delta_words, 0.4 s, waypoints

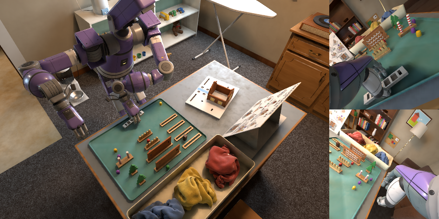R -372 761 530, 0 100 0, 68 0 -73, 32, tips 15 23 124, 21 70 126, 4 70 125, -13 71 122. L -193 976 763, 3 100 4, -72 -1 70, 35, tips 15 -22 124, 24 -72 125, 6 -72 125, -10 -40 66. Base. Camera 1816, 0 76 65, 100 1 0

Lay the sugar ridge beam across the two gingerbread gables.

R right 1 close 1t500500500i500500500m500500500r500500500 L right 0 tipnear 1 close 11t500494500i500505500m500508500r500500499 B500500500
